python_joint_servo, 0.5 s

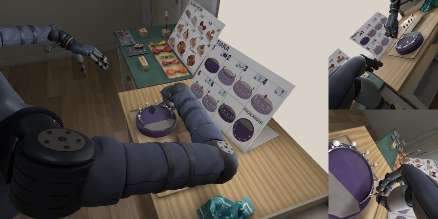R joints 61 28 -79 83 56 -36 -13, 628 -20 83, 36 0 -93, 38 92 14, 4, tips 15 38 124, 24 57 125, 6 56 124, -10 42 59, -22 40 54. L joints 58 69 -72 75 142 -57 -86, 547 366 145, 15 -31 -94, -41 84 -35, 96, tips 15 12 123, 21 -106 124, 4 -106 125, -13 -107 122, -28 -104 102. Torso joints 772. Base. Camera 7 -477 738, 59 47 -66, 63 -78 1
right.servo_j([1.071, 0.481, -1.382, 1.447, 0.975, -0.625, -0.235])
right.gripper.move(0.004)
right.move_thumb(0.015, 0.038, 0.124)
right.move_index(0.024, 0.057, 0.125)
right.move_middle(0.006, 0.056, 0.124)
right.move_ring(-0.010, 0.042, 0.059)
right.move_little(-0.022, 0.040, 0.054)
left.servo_j([1.014, 1.205, -1.253, 1.303, 2.483, -0.994, -1.497])
left.gripper.move(0.096)
left.move_thumb(0.015, 0.012, 0.123)
left.move_index(0.021, -0.106, 0.124)
left.move_middle(0.004, -0.106, 0.125)
left.move_ring(-0.013, -0.107, 0.122)
left.move_little(-0.028, -0.104, 0.102)
torso.move(0.772)
base.move(0.000, 0.000, 0.000)

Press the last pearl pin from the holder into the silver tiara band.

right.servo_j([1.066, 0.466, -1.390, 1.422, 0.983, -0.626, -0.247])
right.gripper.move(0.000)
right.move_thumb(0.015, 0.042, 0.123)
right.move_index(0.023, 0.054, 0.125)
right.move_middle(0.006, 0.055, 0.124)
right.move_little(-0.021, 0.040, 0.054)
left.servo_j([1.014, 1.205, -1.253, 1.304, 2.483, -0.993, -1.497])
